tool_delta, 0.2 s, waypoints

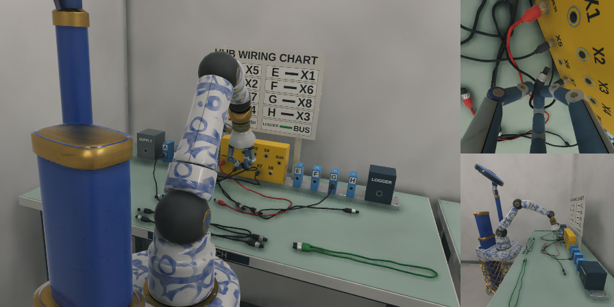R 74 447 1267, 13 95 28, 96 -19 20, 7, tips 0 -15 147, 7 9 144, -5 6 143. Base. Camera 545, 2 31 95, 100 -6 0

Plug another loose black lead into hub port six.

R501498516500506540493t500517491i488488491m511490491 B500500500
